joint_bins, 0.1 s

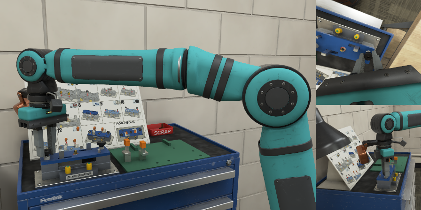R joints -39 9 81 0 90 19, 590 430 76, 0 0 -100, -35 94 0, 23. Camera -133 594 323, 79 -58 -18, -59 -81 1

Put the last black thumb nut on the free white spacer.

128 128 128 129 128 167 1
